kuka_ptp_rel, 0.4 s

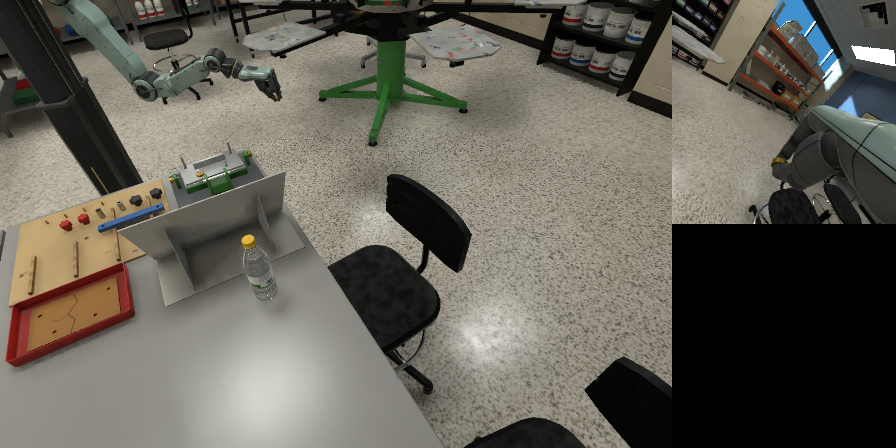R joints 17 20 95 6 -53 -6, 762 -171 1073, 40 -9 -91, 89 -19 41, 0, tips 20 43 149, 22 64 151, 8 54 75, -13 52 68. Torso joints 784. Base. Camera 852 -1625 1747, 5 71 -71, 99 -14 -7

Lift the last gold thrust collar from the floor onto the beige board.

SET_base({forward 0.0, left 0.0, turn_left -10.95})
